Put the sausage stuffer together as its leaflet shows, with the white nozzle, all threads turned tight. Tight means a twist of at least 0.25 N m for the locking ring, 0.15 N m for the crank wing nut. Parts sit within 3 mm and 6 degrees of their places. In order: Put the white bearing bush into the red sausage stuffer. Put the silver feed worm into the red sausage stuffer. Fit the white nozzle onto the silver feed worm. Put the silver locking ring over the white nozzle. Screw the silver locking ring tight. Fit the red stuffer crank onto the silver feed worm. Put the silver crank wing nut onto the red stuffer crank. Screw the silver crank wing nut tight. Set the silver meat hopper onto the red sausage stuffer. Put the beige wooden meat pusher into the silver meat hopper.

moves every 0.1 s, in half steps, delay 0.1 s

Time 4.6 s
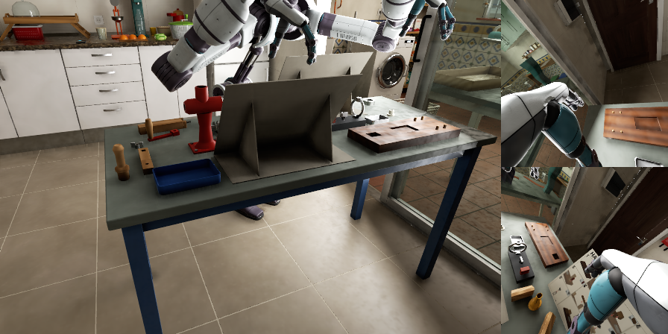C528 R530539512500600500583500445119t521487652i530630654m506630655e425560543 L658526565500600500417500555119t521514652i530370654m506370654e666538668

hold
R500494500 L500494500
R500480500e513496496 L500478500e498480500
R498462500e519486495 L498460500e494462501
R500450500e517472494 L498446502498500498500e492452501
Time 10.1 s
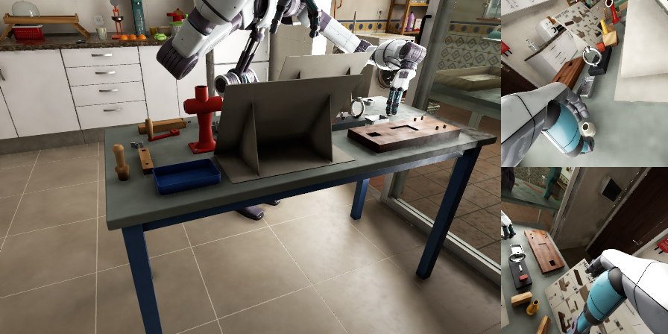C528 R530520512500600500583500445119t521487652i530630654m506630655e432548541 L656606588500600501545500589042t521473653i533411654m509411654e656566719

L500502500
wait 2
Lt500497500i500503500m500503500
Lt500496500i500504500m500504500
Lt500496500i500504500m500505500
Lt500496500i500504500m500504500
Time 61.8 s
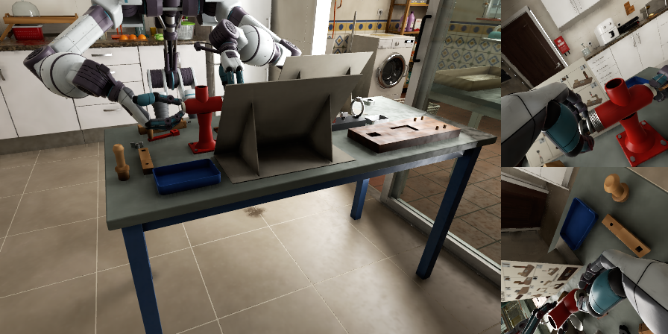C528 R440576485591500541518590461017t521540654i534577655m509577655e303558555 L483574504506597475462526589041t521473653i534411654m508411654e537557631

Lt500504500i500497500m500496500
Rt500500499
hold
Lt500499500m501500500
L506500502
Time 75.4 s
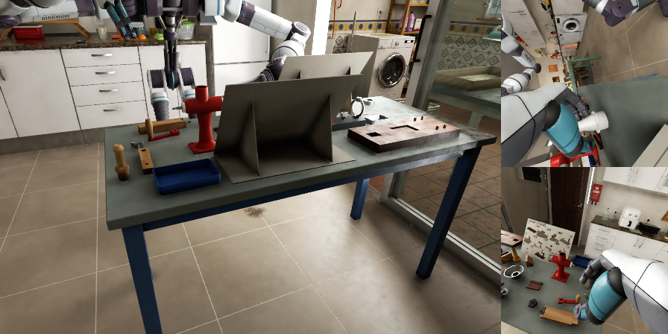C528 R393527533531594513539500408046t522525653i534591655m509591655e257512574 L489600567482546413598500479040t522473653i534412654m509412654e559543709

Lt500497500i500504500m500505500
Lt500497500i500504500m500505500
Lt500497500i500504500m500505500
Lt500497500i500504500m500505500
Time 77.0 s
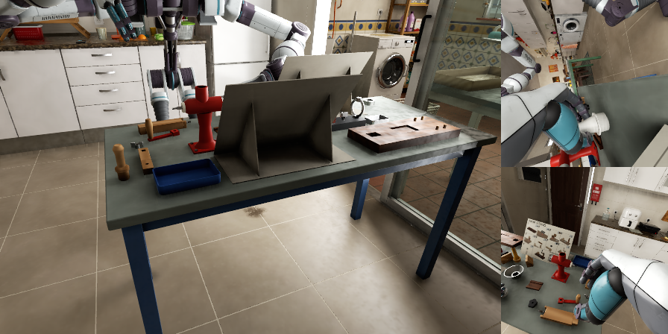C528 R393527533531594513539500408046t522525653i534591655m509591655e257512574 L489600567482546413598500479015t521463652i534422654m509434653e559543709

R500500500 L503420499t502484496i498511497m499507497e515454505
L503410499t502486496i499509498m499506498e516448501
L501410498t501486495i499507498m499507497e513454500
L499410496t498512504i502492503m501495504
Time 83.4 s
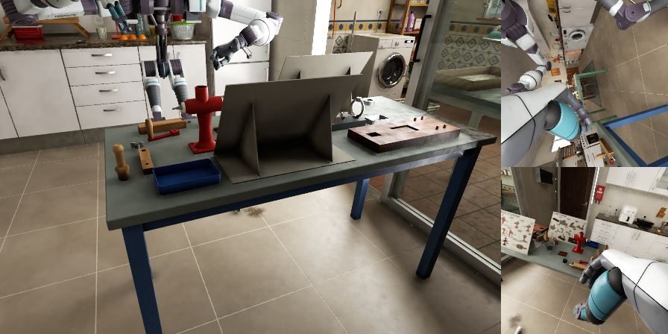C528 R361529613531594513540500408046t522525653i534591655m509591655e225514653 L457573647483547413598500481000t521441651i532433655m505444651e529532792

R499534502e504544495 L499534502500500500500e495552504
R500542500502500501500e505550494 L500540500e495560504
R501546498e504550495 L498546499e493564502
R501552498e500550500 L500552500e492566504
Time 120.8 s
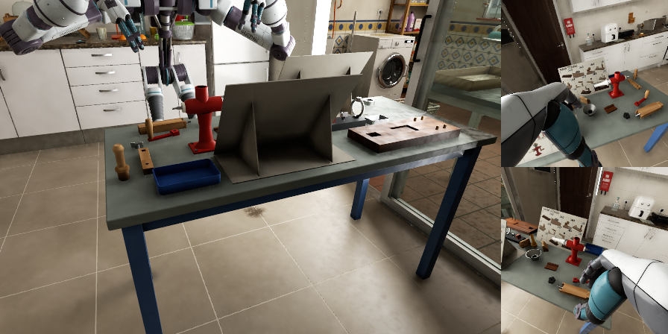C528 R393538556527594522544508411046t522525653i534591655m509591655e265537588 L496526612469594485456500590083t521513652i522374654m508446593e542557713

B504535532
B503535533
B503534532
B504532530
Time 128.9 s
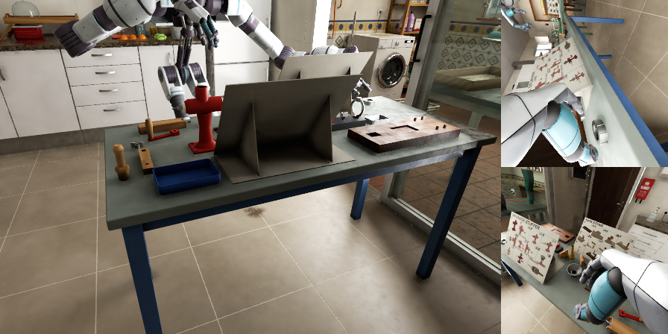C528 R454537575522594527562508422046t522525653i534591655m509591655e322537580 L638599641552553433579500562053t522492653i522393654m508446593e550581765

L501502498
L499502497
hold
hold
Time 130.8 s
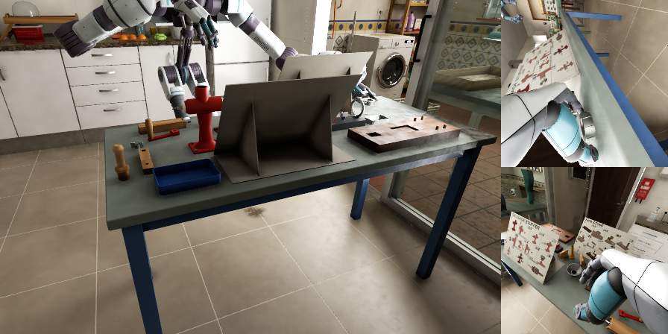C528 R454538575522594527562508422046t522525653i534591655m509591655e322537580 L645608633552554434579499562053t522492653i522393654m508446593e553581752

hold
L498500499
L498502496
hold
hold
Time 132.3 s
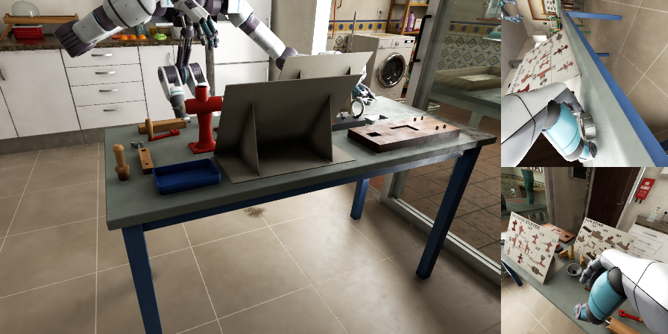C528 R454538575522594527562508422046t522525653i534591655m509591655e322537580 L644609632552554434579499562040t522485653i522404655m508446593e552581752

Lt500496500i499500500
Lt500496500
Lt499500500i500501500
Lt501489498i502514498m500500498
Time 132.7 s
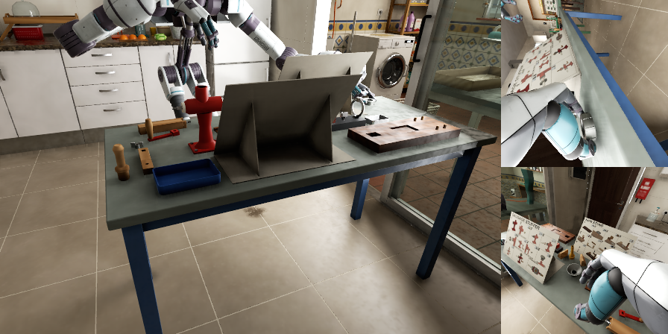C528 R454538575522594527562508422046t522525653i534591655m509591655e322537580 L644609632552554434579499562035t522481653i521405655m508446593e552581752

Lt502476496i504526495m500501496
Lt503466492i505533491
Lm500500496
Lt502465492i505534491m500500496
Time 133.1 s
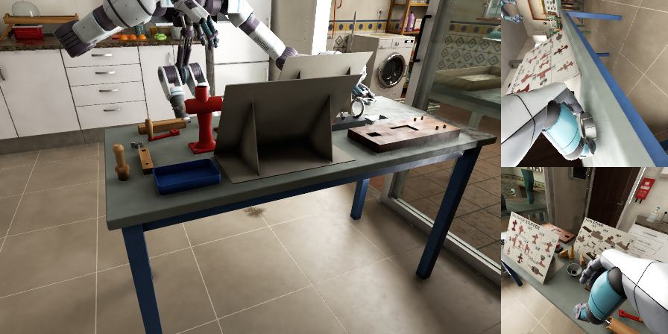C528 R454538575522594527562508422046t522525653i534591655m509591655e322537580 L644609632552554434579499562031t522479653i522409654m508447590e553581752

Lm501500496
Lm501500496
L500494500
L501470503m500500496
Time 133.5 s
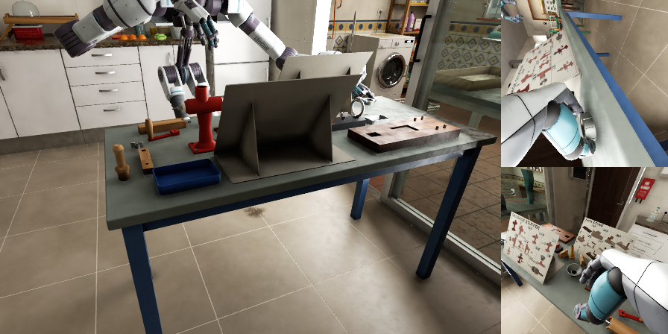C528 R454538575522594527562508422046t522525653i534591655m509591655e322537580 L644609632552554434579499562031t521479653i522409654m509446584e552581752

L502442504
L502428504m500500497
L501428503m500499498
L501428503
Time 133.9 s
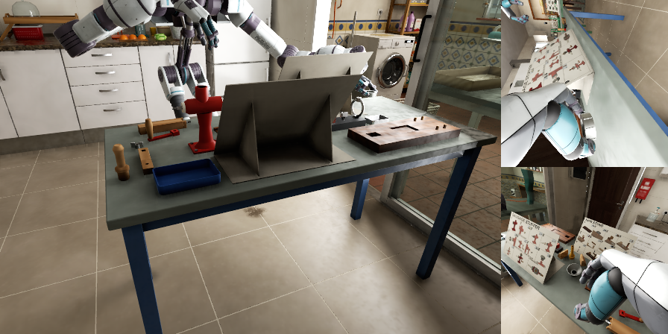C528 R454538575522594527562508422046t522525653i534591655m509591655e322537580 L645597633552554434579499562031t521479653i522409654m509446581e555578754

L501428503m500498498
L500428504e520472513
L498432503
L496458502
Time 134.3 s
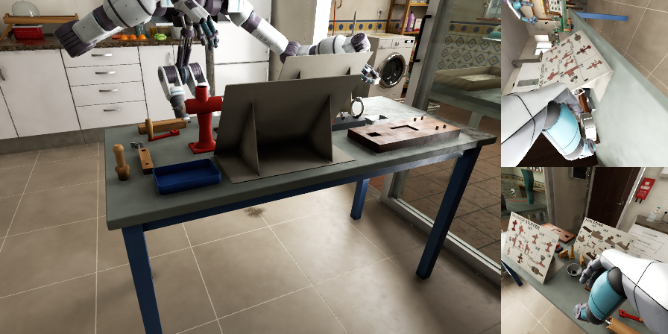C528 R454538575522594527562508422046t522525653i534591655m509591655e322537580 L645581634553554434579499562032t521479653i522409654m509444579e558573757

L497484501
hold
hold
L498466511
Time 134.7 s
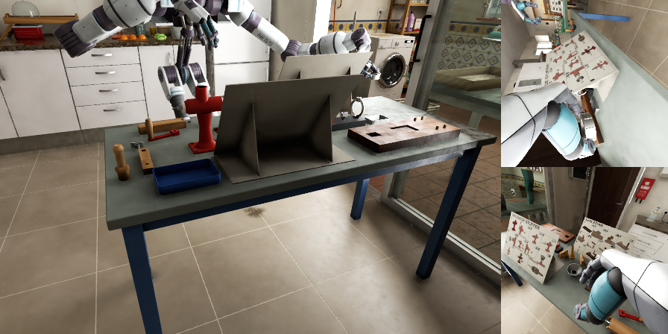C528 R454538575522594527562508422046t522525653i534591655m509591655e322537580 L644577634552554434579499562032t521479653i522409654m509444579e560571758

L491430521
L478414524501494506500
L460422522501490513500
L440430516502482523500
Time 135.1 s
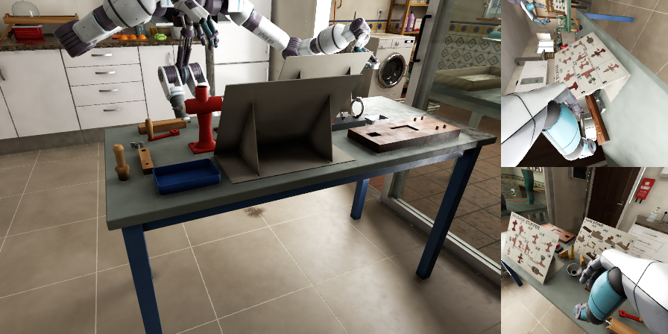C528 R454538575522594527562508422046t522525653i534591655m509591655e322537580 L641564638553555436577501564032t521479653i522409654m509444579e561568762

L425442509504474531500
L417456503503470535500
L413464498504468538500
L412464496504468538500
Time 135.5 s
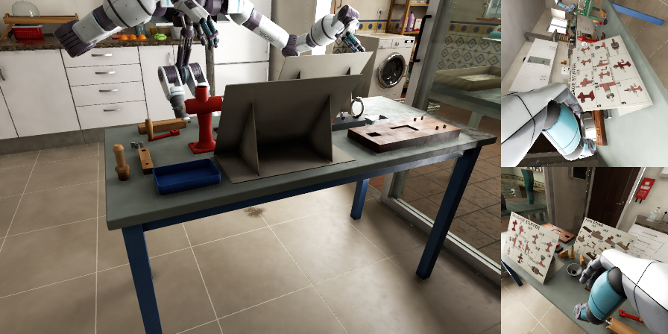C528 R454538575522594527562508422046t522525653i534591655m509591655e322537580 L624553640550569448560515578032t521479653i522409654m509444579e561565771

L413462494504468538500
L415464495503466540500
L417466496503466540500t504465492
L416470498504468538500
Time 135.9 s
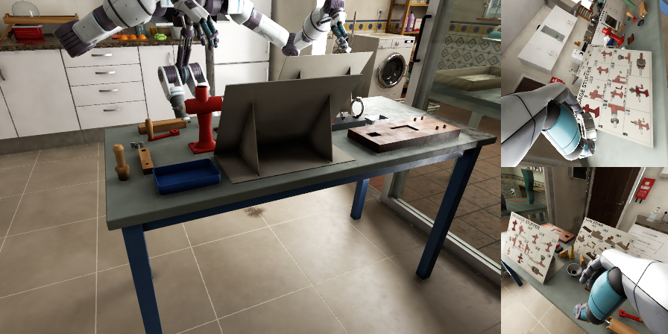C528 R454538575522594527562508422046t522525653i534591655m509591655e322537580 L605546640540583462532526591032t521479653i522409654m509444579e562562774

L418468497504468538500e505502477
L417468496506466539500e506504468
L415470495506466539500e508502462
L415470495504468538500e508502458
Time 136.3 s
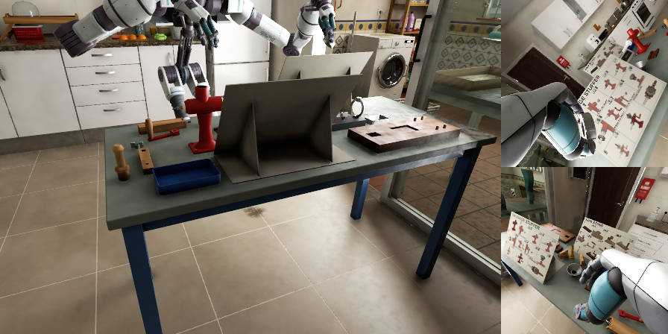C528 R454538575522594527562508422046t522525653i534591655m509591655e322537580 L587539640523594473500527596032t522479653i522409654m509444579e563562770

L418472494504468538500
L420470498506466539500
L419472500506466539500
L416474501506468539500
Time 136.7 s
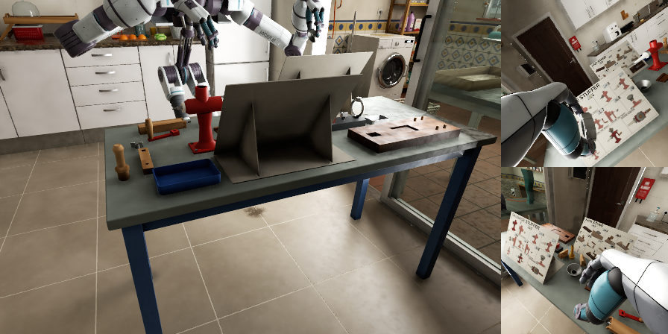C528 R454538575522594527562508422046t522525653i534591655m509591655e322537580 L568533639501598479469520593032t522479653i522409654m509444579e565563760

L413476501506468539500
L415474502504466538500e518470469
L423474500505468537500e533442497
L454482501504482524500e526452505
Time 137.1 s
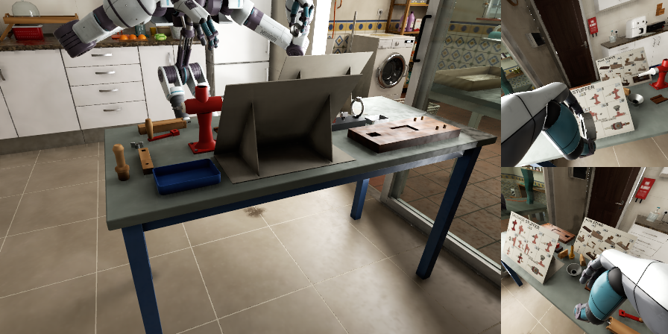C528 R454538575522594527562508422046t522525653i534591655m509591655e322537580 L549528639479595479443505582032t522479653i522409654m509444578e567561751

L484494502502494508500e509482504
hold
hold
hold
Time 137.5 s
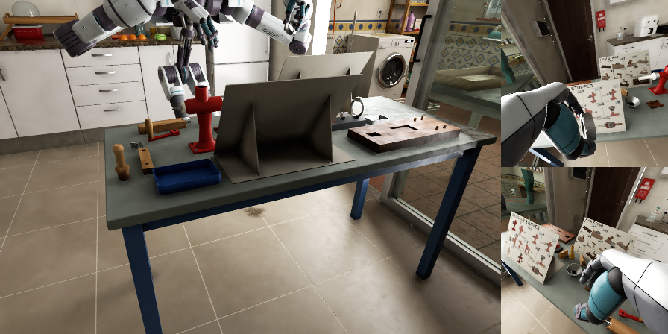C528 R454538575522594527562508422046t522525653i534591655m509591655e322537580 L544527640473594479438500579032t522479653i522409654m509444578e570555751

hold
B500498499
B499495497
B499491494
B498486491
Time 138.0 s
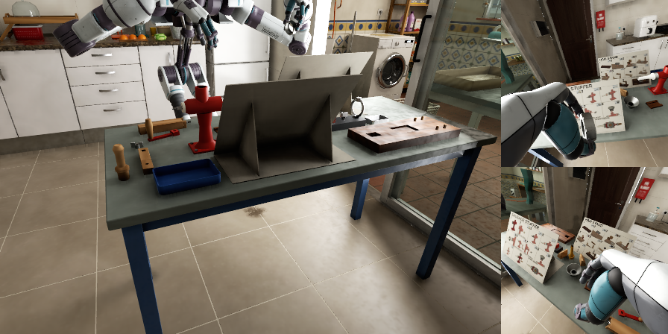C528 R453538575522594527561508421046t522525653i534591655m509591655e321537580 L544527639473594479439500579032t522479653i522409654m509444578e569555750

B497481489
B496477486
B496474483
B496470481
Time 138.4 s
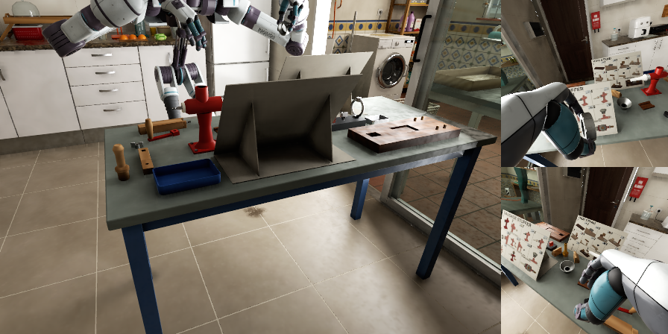C528 R441538570523594526559508420046t522525653i534591655m509591655e309537579 L534527631472594480442500581032t522479653i522409654m509444578e563555742

B495467480
B495465479
B495464478
B494463477
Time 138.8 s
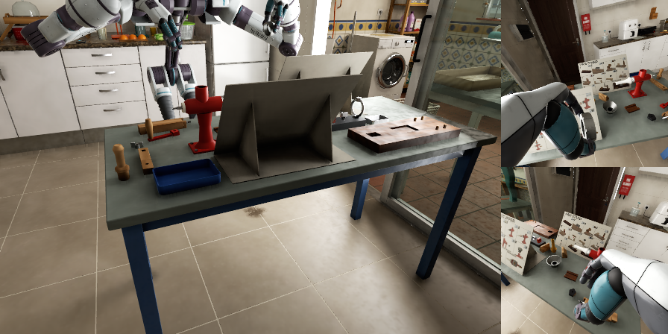C528 R420538561525594525554508416046t522525653i534591655m509591655e288537579 L516527616471594482447500584032t522479653i522409654m509444578e552555725

B494463476
B494463476
B494464477
B495466479
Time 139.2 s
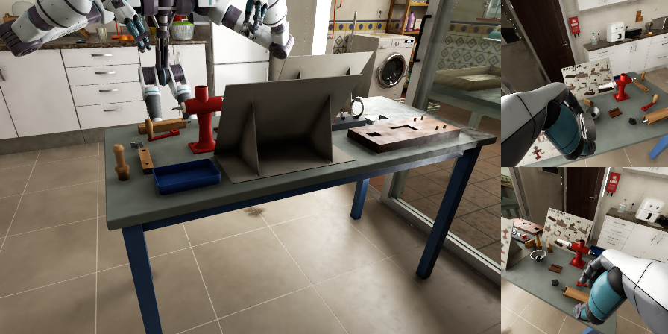C528 R393538553527594523548508413046t522525653i534591655m509591655e264537580 L493527601470594484453500588032t522479653i522409654m509444578e537555707

B495468480
B496471482
B496474484
B497478486
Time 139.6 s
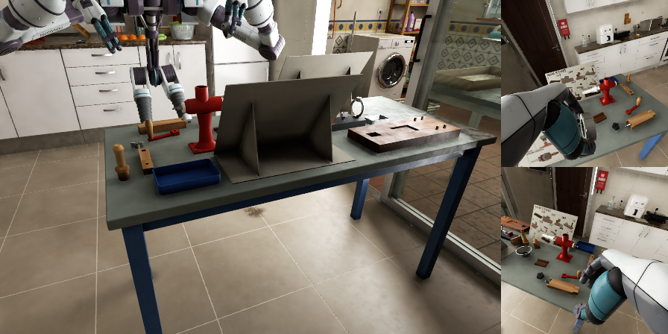C528 R370538548528594522542508410046t522525653i534591655m509591655e243537582 L473527590469594486458500591032t522479653i522409654m509444578e523555693

B497482488
B498486491
B499491495
hold
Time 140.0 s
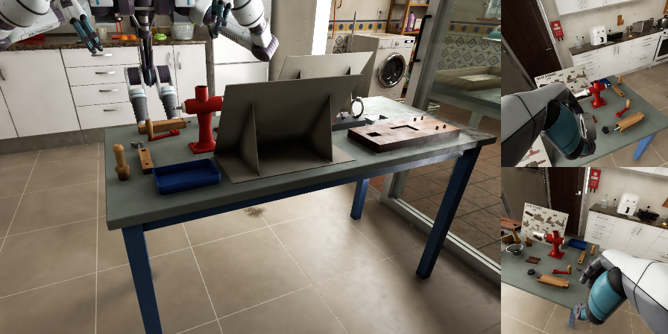C528 R356538545529594520539508408046t522525653i534591655m509591655e230537585 L460527584469594487461500592032t522479653i522409654m509444578e514555685

hold
hold
hold
hold
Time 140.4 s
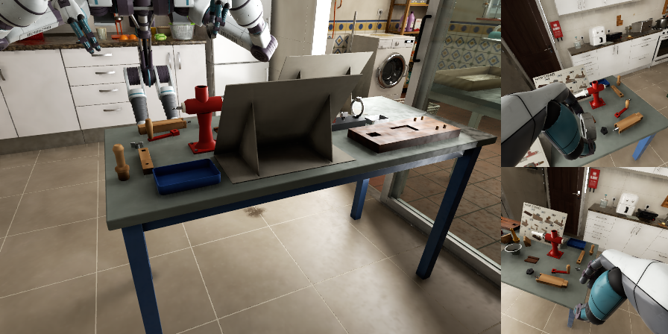C528 R356538545529594520539508408046t522525653i534591655m509591655e229537585 L460527583469594487462500592032t522479653i522409654m509444578e514555684

hold
hold
hold
L528522465499500497500
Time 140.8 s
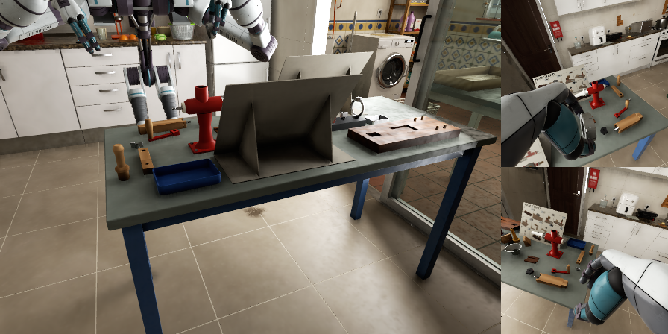C528 R355538545529594520539508408046t522525653i534591655m509591655e229537585 L459527583469594487462500592032t522479653i522409654m509444578e514555684

L554546429499500496500
L565558414499500496500
L566554416497500495500
L566554418496500492500
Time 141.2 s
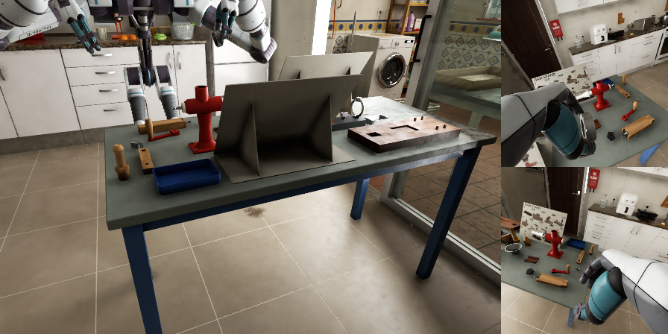C528 R355538545529594520539508408046t522525653i534591655m509591655e229537585 L469534571471595487462501592032t522479653i522409654m509444578e512557683

L565556420
L567556421495498494500
L570554419496498492500
L563556419496500492500
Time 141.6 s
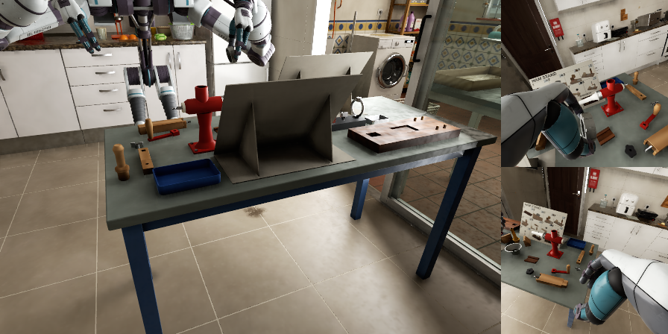C528 R355538545529594520539508408046t522525653i534591655m509591655e229537585 L483546554474596486462503593032t522479653i522409654m509444578e509560679

L559560420
L553562425497498495500
L551558426
L544554422497498497500
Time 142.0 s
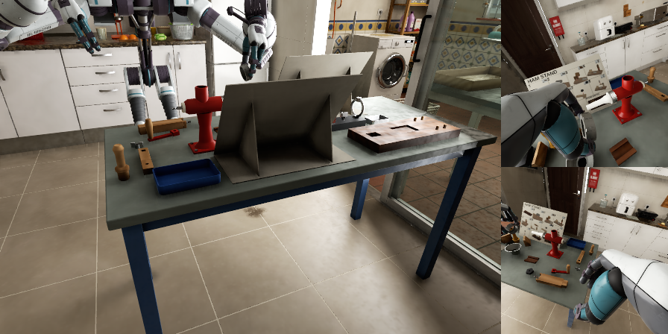C528 R355538545529594520539508408046t522525653i534591655m509591655e229537585 L496559537477596486462505593032t522479653i522409654m509444578e506562670

L539552418
L533554416497500497500
L531552422
L520532452497498497500
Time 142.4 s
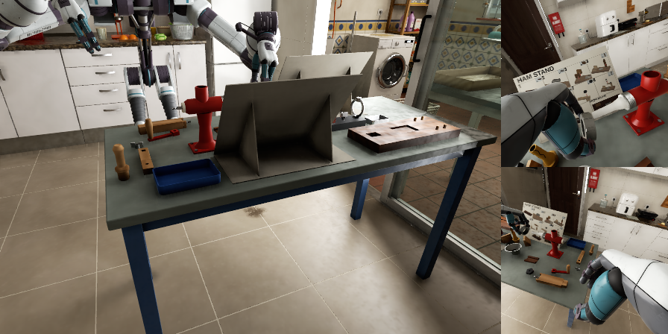C528 R355538545528594520539508408046t522525653i534591655m509591655e229537584 L505571519478596485463505593032t522479653i522409654m509444578e500563658

L507510483497498497500
hold
hold
hold
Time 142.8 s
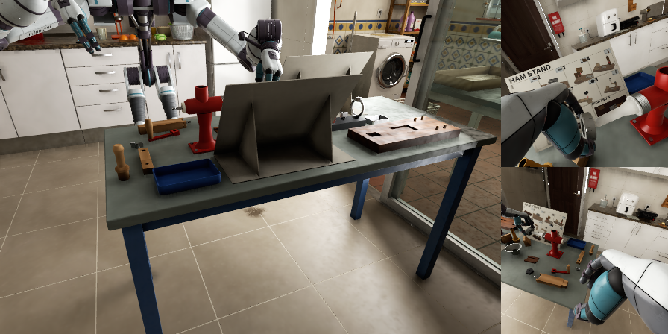C528 R355538545529594520539508408046t522525653i534591655m509591655e229537584 L508575513479597484462507592032t522479653i522409654m509444578e498562654

hold
L501500498
hold
hold
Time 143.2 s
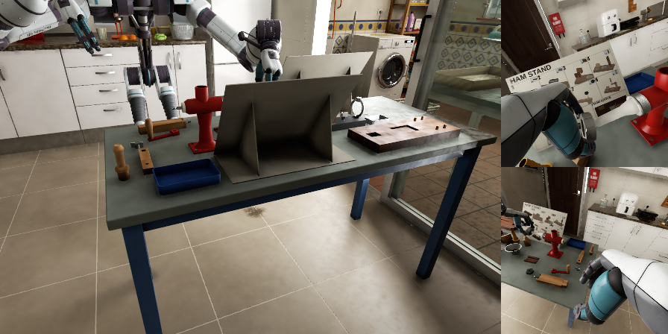C528 R355538545529594520539508408046t522525653i534591655m509591655e229537585 L508575513479597484462507592032t522479653i522409654m509444578e498563654

L480498491498500506500
L459498483499500510500
L448500479500500513500
L446500479500500515500
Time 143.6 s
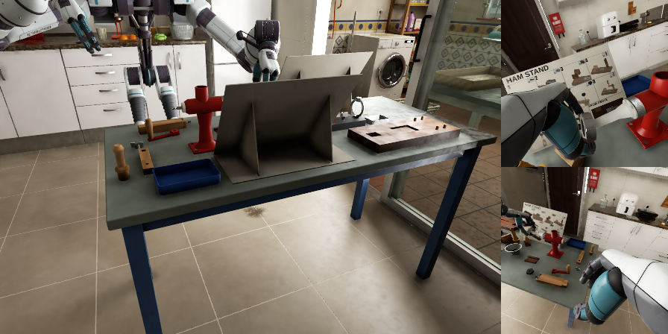C528 R356538545529594520539508408046t522525653i534591655m509591655e229537585 L504575511476596483462507592032t522479653i522409654m509444578e496563652

L448500479503498516500
L448500477507498517500
L449496475512498516500e482486459
L453496475514496517500
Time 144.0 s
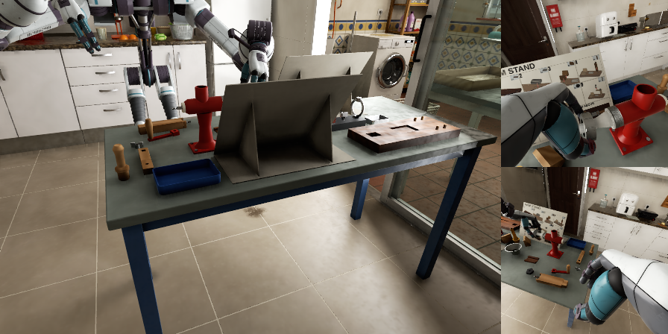C528 R355538545529594520539508408046t522525653i534591655m509591655e229537585 L492575507465593485460500592032t522479653i522409654m509444578e491565646

L473494485509498511500
L491498495
hold
hold
